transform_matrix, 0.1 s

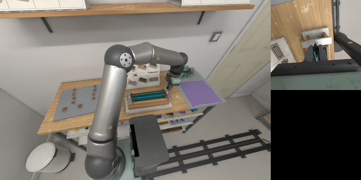R -402 -352 1022, 1 0 -100, 11 99 0, 17. Base. Head -100 48. Camera -81 73 1526, -12 -66 -74, -98 17 0
matrix: -0.994 0.106 0.006 -0.402 0.106 0.994 0.003 -0.352 -0.005 0.003 -1.000 1.022; gripper: 0.017
base: 0.000 0.000 0.000
head: -1.745 0.838

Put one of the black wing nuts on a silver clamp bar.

matrix: -0.994 0.105 0.004 -0.401 0.105 0.994 0.002 -0.352 -0.004 0.003 -1.000 1.018; gripper: 0.000
head: -1.744 0.838
